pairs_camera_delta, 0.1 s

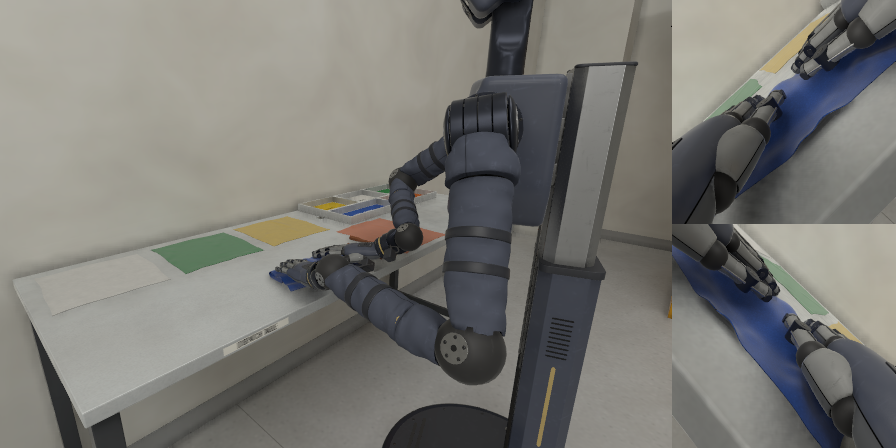R 20 152 1049, -38 84 39, -86 -47 18, 30, tips 56 104 74, 27 144 97, 4 153 102, -18 145 97, -40 123 85. L -75 181 949, -19 77 60, 44 62 -65, 30, tips 56 -104 75, 27 -144 97, 4 -154 102, -18 -145 97, -40 -123 85. Base. Camera 1211, 0 -96 -29

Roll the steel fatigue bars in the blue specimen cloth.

R: position x=+0 y=-5 z=-1 rotation rx=+0.0 ry=+0.0 rz=-0.1 grip=+1 thumb thumb_x=+0 thumb_y=+0 thumb_z=+0 index index_x=+0 index_y=+0 index_z=+0 middle middle_x=+0 middle_y=+1 middle_z=+0 ring ring_x=+0 ring_y=-1 ring_z=+0 | L: position x=+1 y=-4 z=-2 grip=-1 thumb thumb_x=+0 thumb_y=+0 thumb_z=+0 index index_x=-1 index_y=+0 index_z=+0 middle middle_x=+0 middle_y=+1 middle_z=+0 ring ring_x=+0 ring_y=+0 ring_z=+0 little little_x=+0 little_y=+0 little_z=+0
